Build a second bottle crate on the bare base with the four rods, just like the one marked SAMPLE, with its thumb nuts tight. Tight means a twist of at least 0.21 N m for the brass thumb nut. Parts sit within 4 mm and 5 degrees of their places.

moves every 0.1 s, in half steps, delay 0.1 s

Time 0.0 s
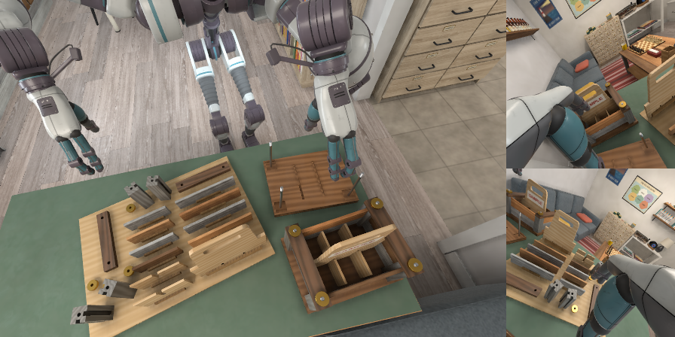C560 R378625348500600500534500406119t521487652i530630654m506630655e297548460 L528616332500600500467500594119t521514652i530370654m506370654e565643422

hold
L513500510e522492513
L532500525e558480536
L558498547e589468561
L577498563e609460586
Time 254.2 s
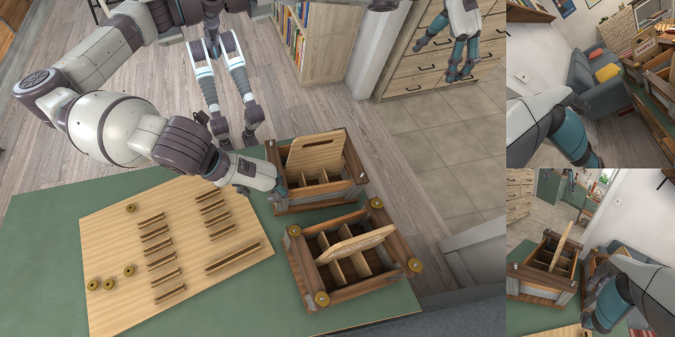C560 R486637314501600501599499486043t521526653i534590655m509589654e364598366 L616618403500600500466500594119t521514652i530370654m506370654e617628521

R384518456501512503500t500501500e428512528
R389518456500512500500e432508530
R391524457500512500500e436510530
R392524458499512502500e445512528
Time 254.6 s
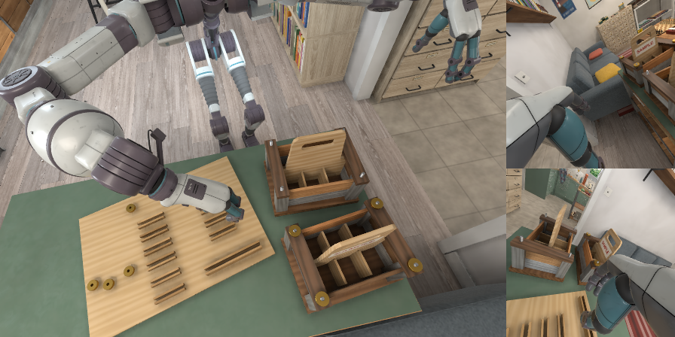C560 R461640305501600501597499478042t521527653i534589655m509589654e347601373 L616618403500600500466500594119t521514652i530370654m506370654e617628521

R397530459501510503500e453516526
R402530462499510502500e454514527
R405534464499510502500e456514528
R407534465500510500500e463514525
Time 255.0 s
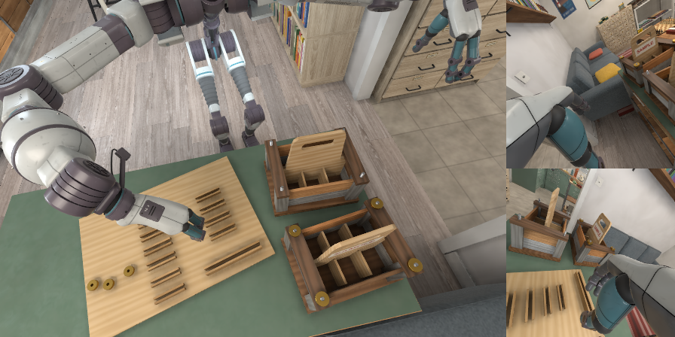C560 R439647296500600500595500470042t522527653i534589655m509589654e335604379 L616618403500600500466500594119t521514652i530370654m506370654e617628521

R412538465500508500500e470514520
R415540467499508502500e473514519
R420544470499506502500t500504500i500498500m500498500e476516518
R423542469499506502500t500499500i500499500m500501500e478514517
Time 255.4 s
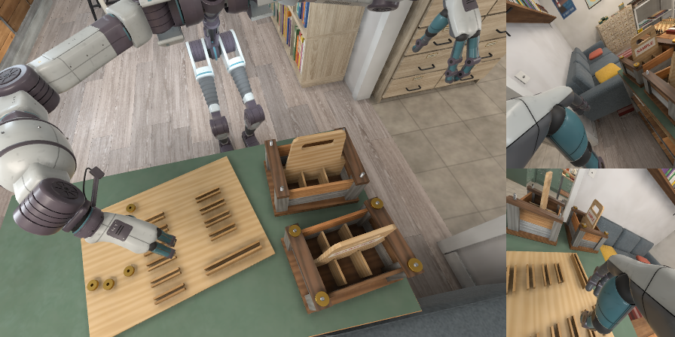C560 R419655289500600500593500464042t522527653i534589655m509589654e328608384 L616618403500600500466500594119t521514652i530370654m506370654e617628521

R426546471500506500500t500499500m500500501e482514515
R430548473500506500500t500499500m500500501
R433548473499506502500m500499500
R438550476499504502500
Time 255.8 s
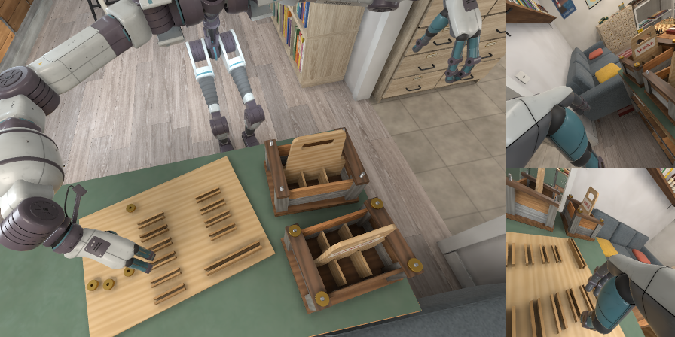C560 R403665283500600500592500460041t521527653i534588655m509589655e324611387 L616618403500600500466500594119t521514652i530370654m506370654e617628521

R441550478499504502500
R447550481
R456542484500502500500
R469530489500502500500e499504502
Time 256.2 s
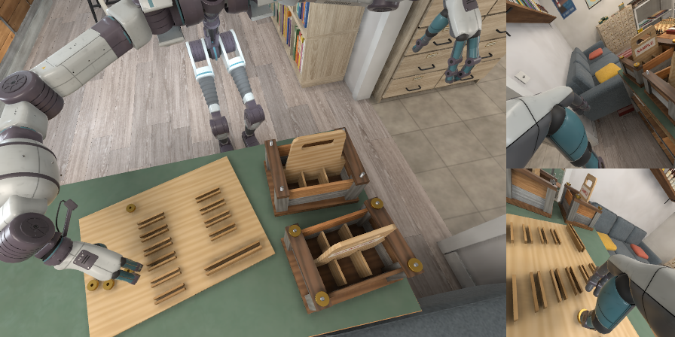C560 R391676278500600500591500458040t521528653i534588655m509588655e323615389 L616618403500600500466500594119t521514652i530370654m506370654e617628521

R485516494
hold
hold
hold
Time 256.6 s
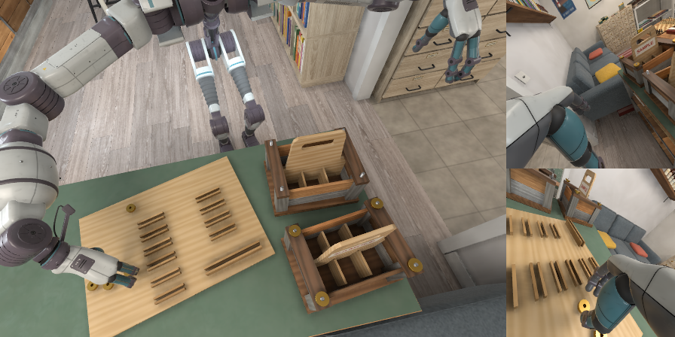C560 R388679277500600500590500457040t521528653i534588655m509588655e323616388 L616618403500600500466500594119t521514652i530370654m506370654e617628521

R497506501
R497514501
R497522501
R500526500498500499500
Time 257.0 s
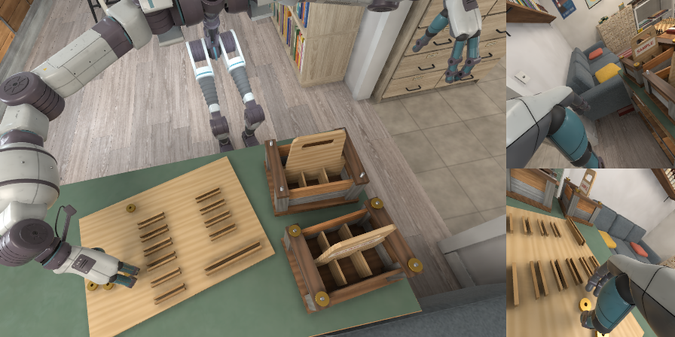C560 R388681277500600500590500457040t521528653i534588655m509588655e323617389 L616618403500600500466500594119t521514652i530370654m506370654e617628521

R500526500
R500522500
R500514500
hold
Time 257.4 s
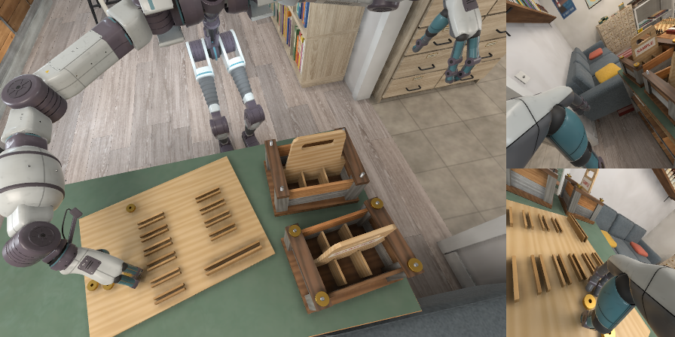C560 R388686277500600499590500457040t522527653i534588655m509588655e323619389 L616618403500600500466500594119t521514652i530370654m506370654e617628521

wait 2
R502504501t500503500i500496500m500496500
R502502501t500504500i500495500m500495500
Rt500505500i500495500m500495500
Rt500505500i500495500m500495500
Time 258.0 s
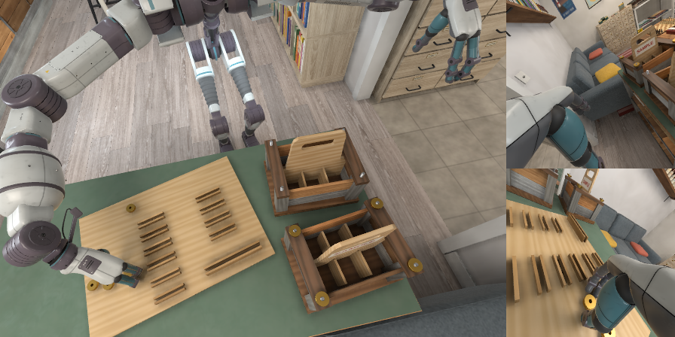C560 R388686277500600499590500457035t521529653i534584655m509584655e323619389 L616618403500600500466500594119t521514652i530370654m506370654e617628521

Rt500505500i500495500m500495500
R500502500500500500500t500505500i500495500m500495500
Rt500505500i500495500m500495500
R501502498t500505500i500495500m500495500
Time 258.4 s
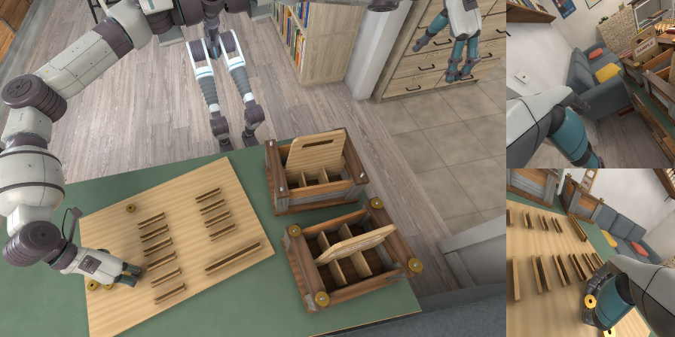C560 R388686277500600500590500457025t521533653i534578655m509579655e323619389 L616618403500600500466500594119t521514652i530370654m506370654e617628521

Rt500501500i500494500m500499500
Rt501508498i499497499m500497498
Rt502522494i498492497m499491496
R498502499t504534488i497487494m499486493
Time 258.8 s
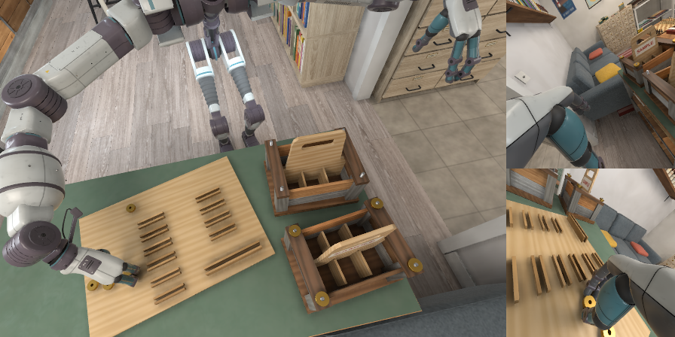C560 R388686277500600500590500457022t521534654i534575655m509576654e323619389 L616618403500600500466500594119t521514652i530370654m506370654e617628521

R500500500t504536487i497484494m499484493
R500496500i497482494m499483493
R500484500
R500470500
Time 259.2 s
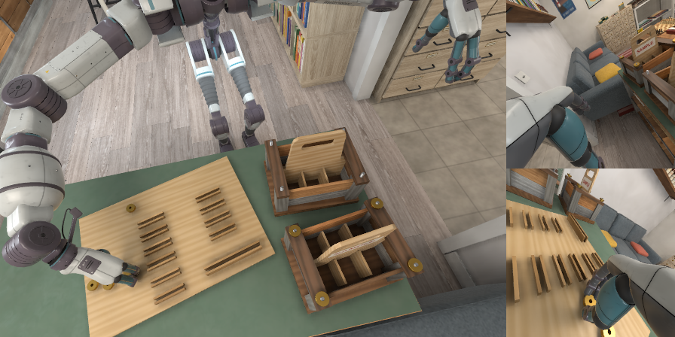C560 R388685277500600500590500457019t522536653i533576655m508576654e323619389 L616618403500600500466500594119t521514652i530370654m506370654e617628521

R500458500t503534487
R500454500e497478501
R500458500
R500468500
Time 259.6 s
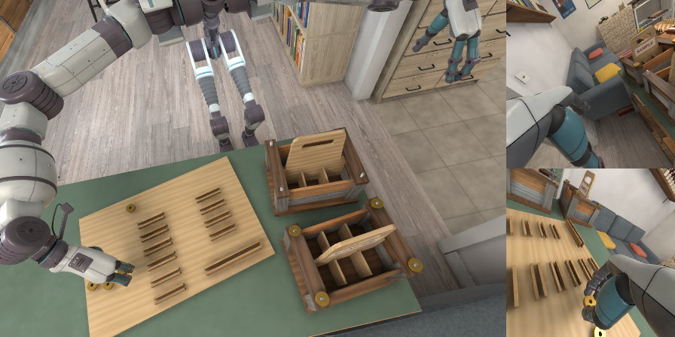C560 R388676277500600499590500457019t521536653i533575655m508576655e323616389 L616618403500600500466500594119t521514652i530370654m506370654e617628521

R500484500
hold
hold
hold
R517478507500496500500
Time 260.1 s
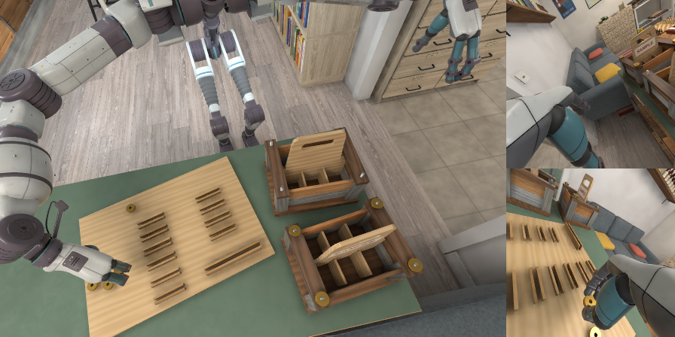C560 R388673277500600499590500457019t521536653i533575655m508576655e322614389 L616618403500600500466500594119t521514652i530370654m506370654e617628521

R536454514500492500500
R559428522500490500500
R573416530500486500500e510468490
R586414536500484500500
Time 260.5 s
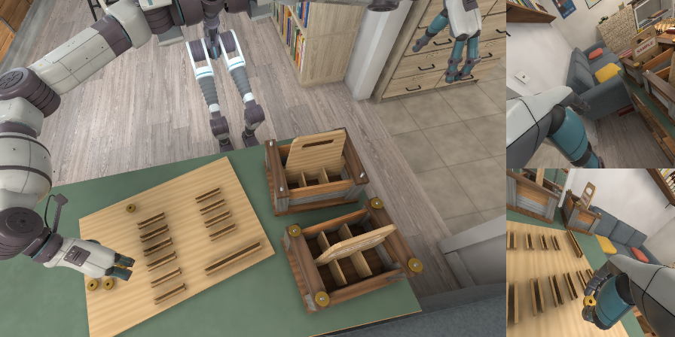C560 R395664280500600499592500462019t521536653i533575655m508576655e323612388 L616618403500600500466500594119t521514652i530370654m506370654e617628521

R594420538502484501500
R600426539502484501500
R600428539501484498500t502531489i498484494m500484493e536472474
R600430542501484498500t501524492i498487495m500488494e538470474
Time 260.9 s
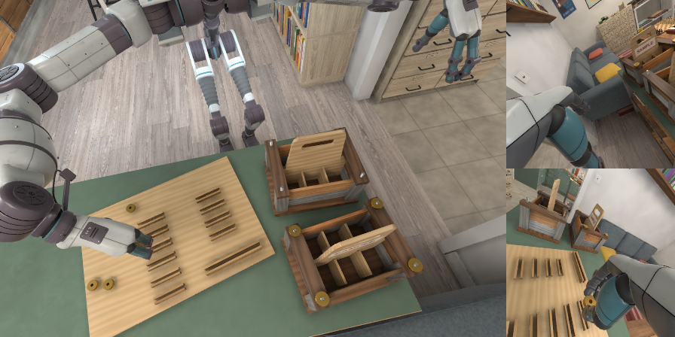C560 R415647288499600499596500473019t521537653i533575655m508576655e328606384 L616618403500600500466500594119t521514652i530370654m506370654e618629521

R600426542501484498500t501525492i498487495m500487494e540470475
R602432543502484501500e546476473
R601430540502486501500t502526492e555472469
R601434540501486498500t503525492i498489496e556470470
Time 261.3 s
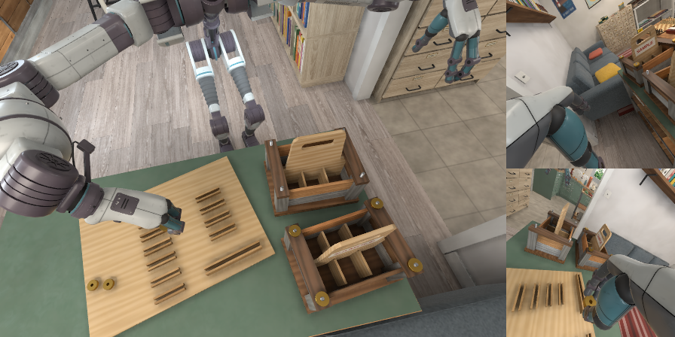C560 R437631297500600499599500485019t520536653i533574654m509576655e337600379 L616618403500600500466500594119t521514652i530370654m506370654e618629521

R602436543501484498500e561470471
R601448545500484500500t503527491e563474472 Le501500503
R603454541500486500500t503525492e562474476
R599466541501486498500e565480475
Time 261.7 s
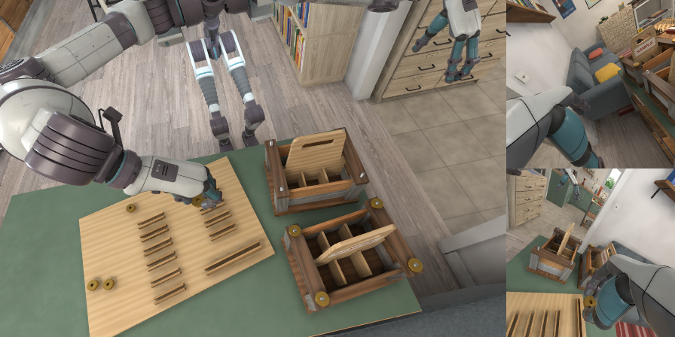C560 R459618306500600500600500496019t520536653i533574654m509576655e350593372 L616618403500600500466500594119t521514652i530370654m506370654e618628521

R596482542501486498500e564490477
R594498538500488500500e559494481
R588514535500488500500e558496483
R576532532501488498500t504527492
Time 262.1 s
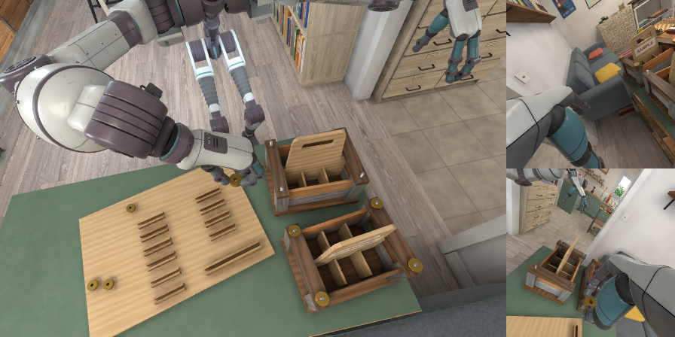C560 R480613315500600500600500506019t520536653i533574654m509576655e364590367 L616618403500600500466500594119t521514652i530370654m506370654e618628521

R567542527501492498500
R554556522500494500500
R546558520500494500500t504525492e523526492
R537560517e515524495
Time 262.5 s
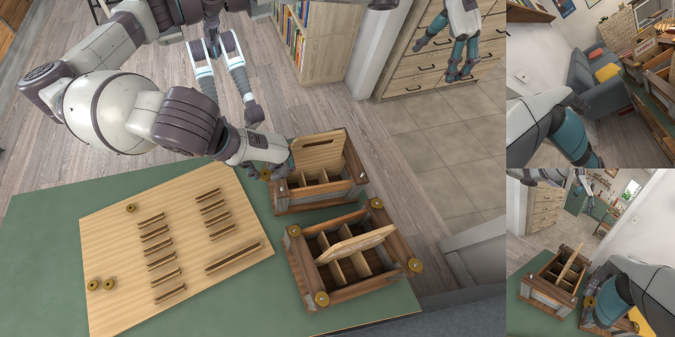C560 R495622321499600500599501513019t520536653i534574654m509576655e374593364 L616618403500600500466500594119t521514652i530370654m506370654e617627522

R531560514499496497500t504527491e512526495
R525558510e506526497
R518560508500498500500t503526492
R514550508
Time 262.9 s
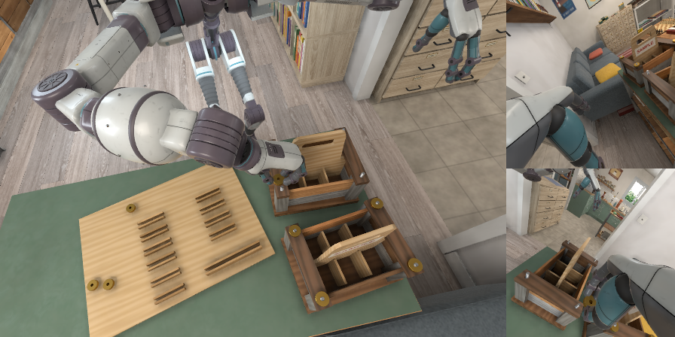C560 R503635324500600500599500516019t521536653i534574654m509576655e377599363 L616618403500600500466500594119t521514652i530370654m506370654e618628522

R510536506t503525492
R505518503
hold
R500500500
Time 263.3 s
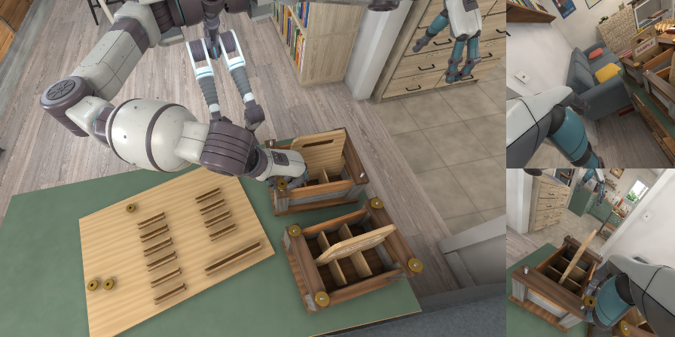C560 R505644325500600500599500516019t521536653i534574654m509576655e379603363 L616618403500600500466500594119t521514652i530370654m506370654e618628521

hold
hold
R499500502
R501502503500498500500
R501506503
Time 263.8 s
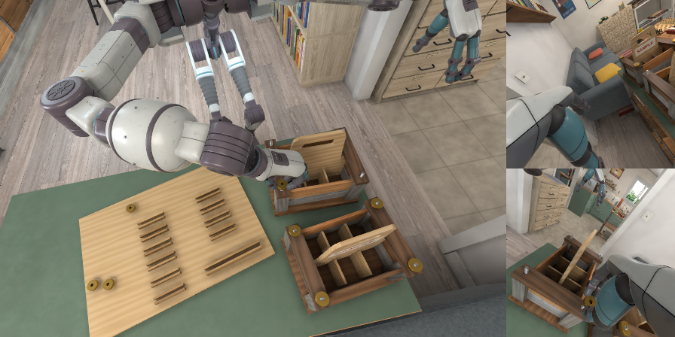C560 R505644325500600500599500517019t521536653i534574654m509576655e378603363 L616618403500600500466500594119t521514652i530370654m506370654e618628521

R500512500
R500514500
R500514500
hold
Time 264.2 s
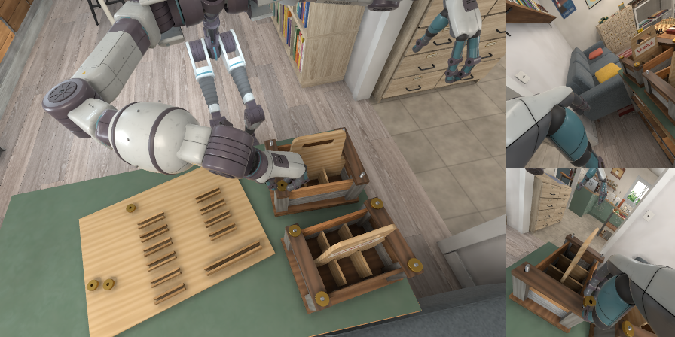C560 R505646326500600500598500517019t521536653i534574654m509576655e378605363 L616618403500600500466500594119t521514652i530370654m506370654e618628521

hold
hold
hold
R500506500
R500512500
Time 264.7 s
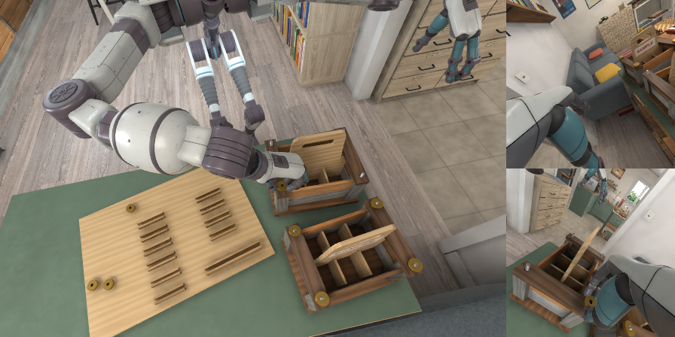C560 R505647326500600500598500517019t521536653i534574654m509576655e378605363 L616618403500600500466500594119t521514652i530370654m506370654e618628521

R500514500
R500510500e497498501
hold
Rt504527491m499486494
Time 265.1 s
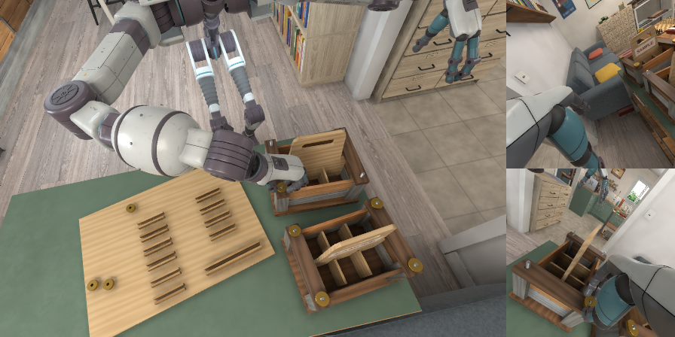C560 R505649326500600500598500517019t521536653i534574654m509576654e378606363 L616618403500600500466500594119t521514652i530370654m506370654e618628521

Rt504525492i499490496m499487494
hold
R500502500500504500500i498490497
R499502502501530498500t503524493i498491497
R496502502500556496500t503523493m499488495
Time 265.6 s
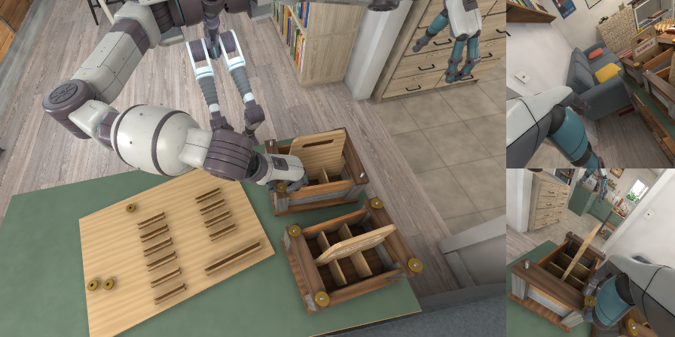C560 R505649326500600500599500513019t522536653i534574654m509576654e378605363 L616618403500600500466500594119t521514652i530370654m506370654e618628521

R496502502500566496500t503526492i498490497m498487495e454464512
R499500502499566497500t503528490i498488496m498485493
R502500501499564497500t503530489i497487495m499483492
R502500501499564497500
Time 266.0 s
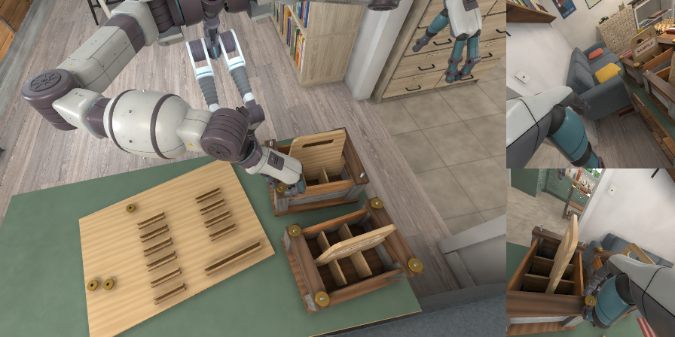C560 R505649326502600500594498466018t522537653i534574654m508577654e370599365 L616618403500600500466500594119t521514652i530370654m506370654e618628522

R501498498498568499500m500483493e508462502
R500496496498570499500
R500496496498574499500
R500496496497578501500e551476492
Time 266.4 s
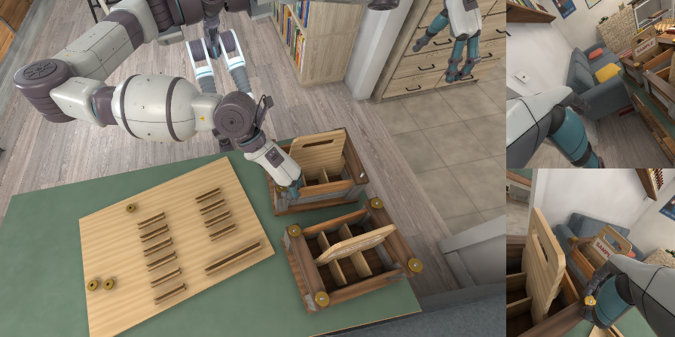C560 R505649326503600499565497424018t523537653i533574654m509576654e371592365 L616618403500600500466500594119t521514652i530370654m506370654e617627522

R501496498497580501500
R500498500499578502500t500529490i498488496m498485493e574474492
R499498502500578504500
R501498503500578504500
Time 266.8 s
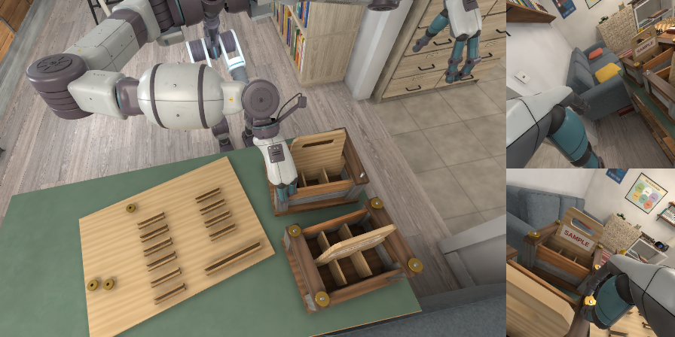C560 R505649325502600497512497401018t523537653i534574654m509576654e383588363 L616618403500600500466500594119t521514652i530370654m506370654e618628522

R501500503500578504500e590492497
R500500504501578503500t500521494i499491497m500488495e590486501
R501500505502578504500t500507498i500497499m500496498e595458511 Le500500500
R501502505502574504500t500499500i500501500m500499500e596432521
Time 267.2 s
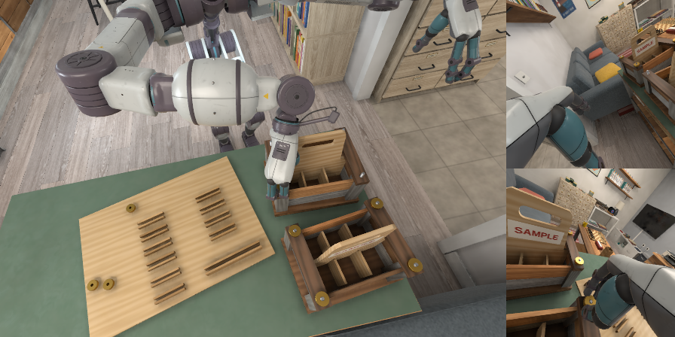C560 R505649325501600498454498411018t523537653i534575654m508577655e401586363 L616618403500600500466500594119t521514652i530370654m506370654e618628521

R501502503503548502500m499500500e562442520
R500502500t500499500i499500500
R500504500503502499500t500499500i499500500m500499499
Rt500497500i499502500m500502499
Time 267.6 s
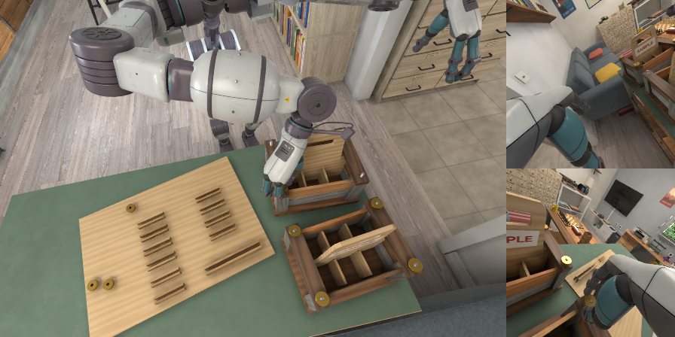C560 R505650325500600499431499428022t523535653i534577655m507579655e414576366 L616618403500600500466500594119t521514652i530370654m506370654e618628521

R502502501t500493500i500508499m501507499e502496501
Rt499490500i500513499m501512499e502496501
Rt499494500m501509500
Rt499498500i500505500m501504500
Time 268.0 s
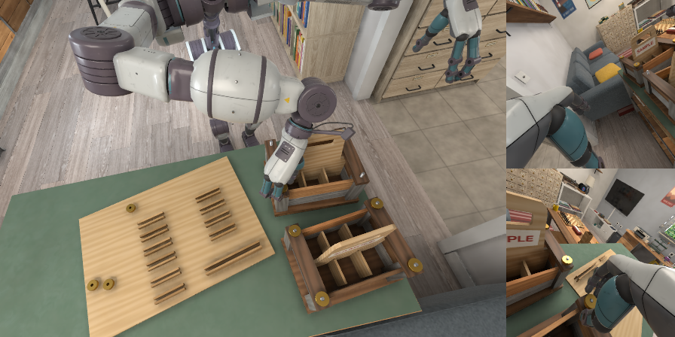C560 R506650326500600499431500428039t522527653i534587654m508587654e414575366 L616618403500600500466500594119t521514652i530370654m506370654e618628522

R498500499500490500500i500500501
R501500503499452502500e459488499
R499498506499416502500m500499500e424480500
R496496507499400502500
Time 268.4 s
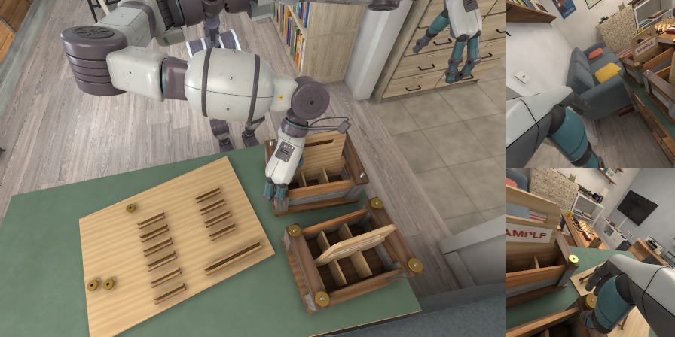C560 R506650326499600499450499413042t522527653i534589655m509589654e410574366 L616618403500600500466500594119t521514652i530370654m506370654e618628522

R494496506498398499500e384502500
R495496501497398498500e382510504
R495496497498400496500
R497496494499406495500e399532506
